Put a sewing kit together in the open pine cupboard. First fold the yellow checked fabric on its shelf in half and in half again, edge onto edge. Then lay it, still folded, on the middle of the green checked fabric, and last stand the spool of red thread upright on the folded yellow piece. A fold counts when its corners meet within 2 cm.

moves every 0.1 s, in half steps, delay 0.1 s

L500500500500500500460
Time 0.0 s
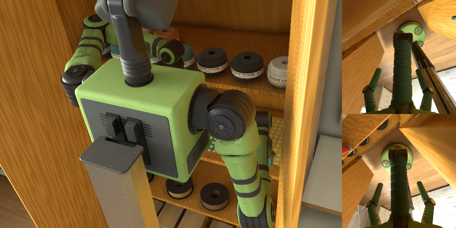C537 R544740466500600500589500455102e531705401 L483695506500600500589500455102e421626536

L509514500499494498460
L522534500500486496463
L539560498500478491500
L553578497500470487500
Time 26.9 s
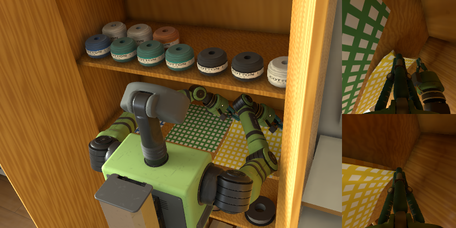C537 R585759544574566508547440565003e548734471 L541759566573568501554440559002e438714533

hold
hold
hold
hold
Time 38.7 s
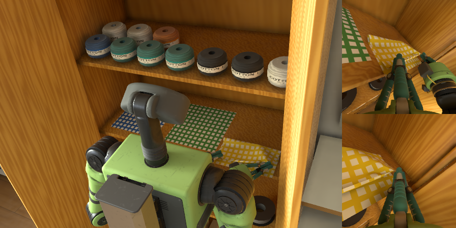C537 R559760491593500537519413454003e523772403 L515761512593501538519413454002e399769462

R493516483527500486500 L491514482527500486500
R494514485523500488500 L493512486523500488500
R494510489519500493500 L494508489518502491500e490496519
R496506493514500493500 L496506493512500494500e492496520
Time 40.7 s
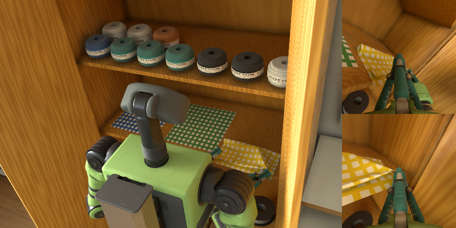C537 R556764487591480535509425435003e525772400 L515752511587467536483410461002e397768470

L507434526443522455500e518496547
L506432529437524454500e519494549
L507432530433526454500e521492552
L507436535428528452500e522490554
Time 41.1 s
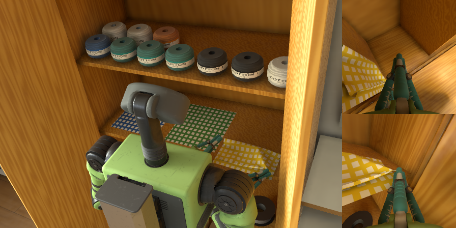C537 R556764487591480535509425435003e525772400 L516740516582457538454411498002e400767478

L509440538423530452500e523488558
L511448539421532453500e523484558
L513454538418534455500e524480560
L517464536415536459500e524478560
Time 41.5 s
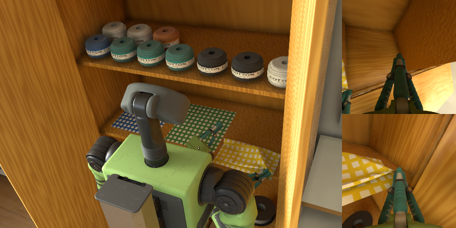C537 R556764487591480535509425435003e525772400 L518729523576453545435439546002e405765489

L521474536413536459500e523474560
L524484533412534465500e524472560
L528494528411534468500e523466558
L532502522409532473500e521464557
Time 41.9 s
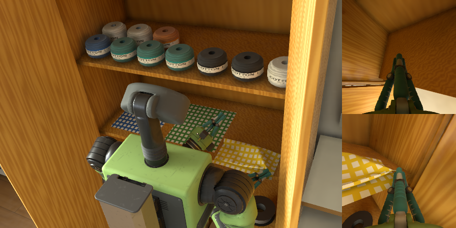C537 R556764487591480535509425435003e525772400 L521724529576460552440490580002e409761499

L533512516409530477500e521460557
L532520510410526484500e520460555
L530530502413524489500e518458552
R500500500 L529536494415520493500e517456550
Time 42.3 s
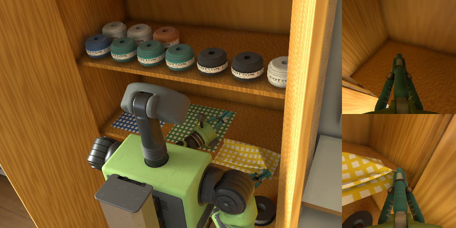C537 R556764487591480535509425435003e525772400 L527727532581479555457544579002e413754509

L525540487418518498500e515454546
L520544483420514503500e514454544
L514546479424510506500e512454541
L508548476430506509500e512454536
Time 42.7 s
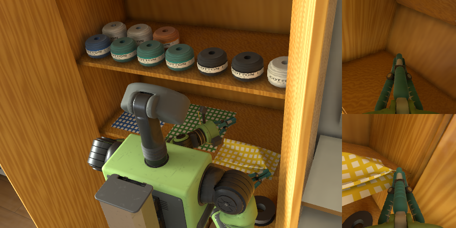C537 R556764487591480535509425435003e525772400 L531734530586505550466579551002e416747517

L500548475434502512500e510454533
L495548473440500515500e509456531
L490544472445498515500e508460528
L488542472452498516500e508462523
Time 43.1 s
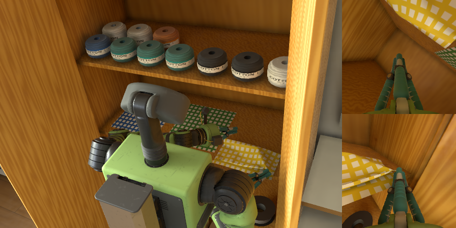C537 R556764487591480535509425435003e525771400 L531742525586530542461590517002e417739523

L484536474456496516500e506466520
L484532477464494517500e505470518
L483528480467494515500e506472515
L485524483475496513500e504476512
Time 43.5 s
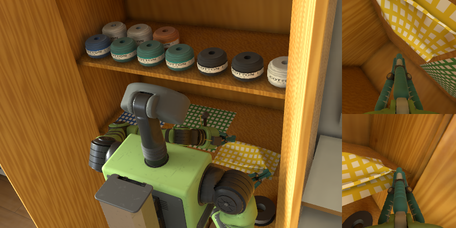C537 R556764487591480535509425435003e525772400 L529749521581548535452587492002e418733527

L486518487480496510500e503482510
L488512490487498509500e501486506
L492508493489498506500e502492504
hold
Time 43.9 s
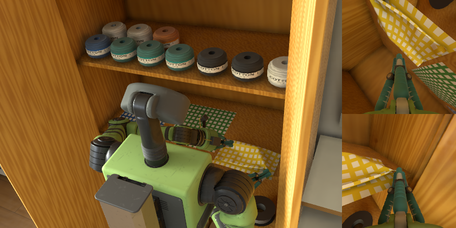C537 R556764487591480535509425435003e525772400 L526752518577556530447583481002e419730529

hold
hold
R500498500500500500518
R500496500
R500494500
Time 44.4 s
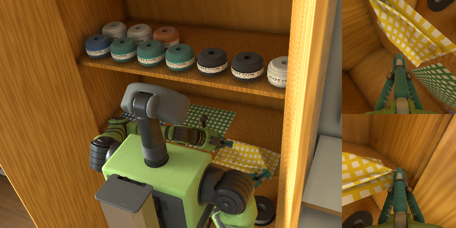C537 R556764487591480535509425435003e525772400 L526752518576557529447582479002e419729529

R496496497
R485498488501500502500
R468502478502498504500
R461506473506494508500
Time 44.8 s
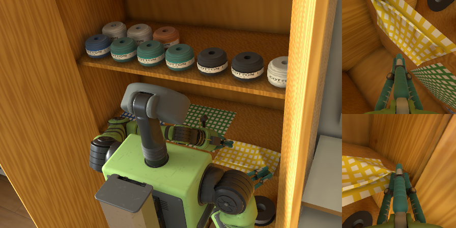C537 R556764487591480535509425435021e525772400 L526752518577557529447582479002e419729529

R463510472508490511500
R472510476508490511500
R479510482506490511500
hold
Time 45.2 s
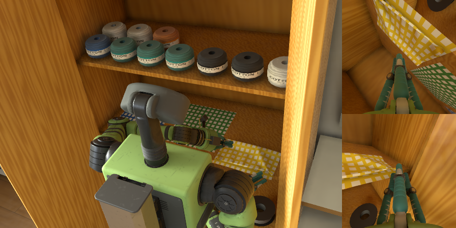C537 R549765482591484539517428432021e523771394 L526752518577557529447582479002e419729529

hold
hold
R500500500
hold
L502500499501498502540
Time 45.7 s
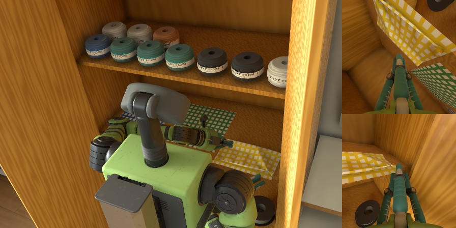C537 R548766481590486541520430432021e523770392 L526752518577557529447582479002e419729529

L506500499495494507540
L513502500489488513540
L520504499482482518540
L524506499479478525540
